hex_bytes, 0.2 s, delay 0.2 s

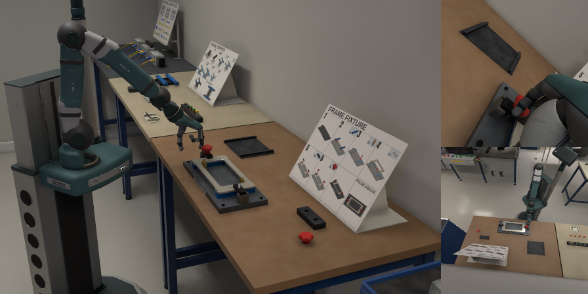R -112 721 1780, 0 100 0, 97 0 26, 40, tips 15 7 124, 14 79 125, 6 44 74. Base. Camera 807, 0 38 93, 100 0 0

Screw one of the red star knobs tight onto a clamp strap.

74F8847FF8027F786790A8008008008038327FD8008008007FE800803
